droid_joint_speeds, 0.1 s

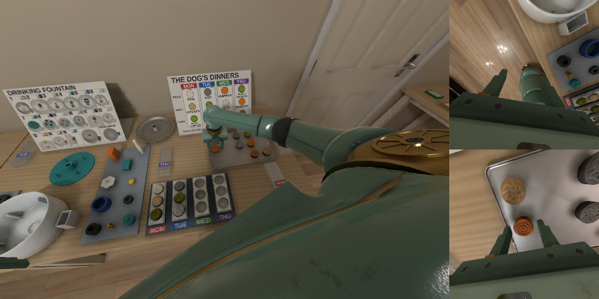R joints 49 29 -59 67 83 -97 82, 508 -252 30, 0 0 -100, -39 -92 0, 53. L joints 103 81 -125 112 -121 79 -147, 349 432 160, 0 0 -100, 40 -91 0, 69. Torso joints 458. Base. Camera 94 -40 637, 50 -32 -80, -54 -84 0

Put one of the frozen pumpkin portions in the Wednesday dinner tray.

[0.01, -0.01, 0.00, -0.01, 0.01, -0.01, 0.00, 0.68, 0.00, 0.00, 0.00, 0.00, 0.00, 0.00, 0.00, 0.37, 0.000, 0.000, 0.000, 0.00]
